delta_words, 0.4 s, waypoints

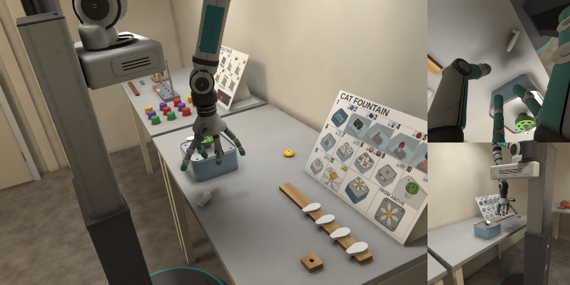R -74 537 964, 0 100 0, -37 0 93, 53, tips 0 -34 147, 112 -36 130, 20 28 147, -20 28 147, -86 -28 147. Base. Camera 686, -6 45 89, 99 14 0

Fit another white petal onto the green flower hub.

R left 11 down 34 near 15 ccw 19 close 1t500500500i500500500m500500500r500500500l500500500 B500501500
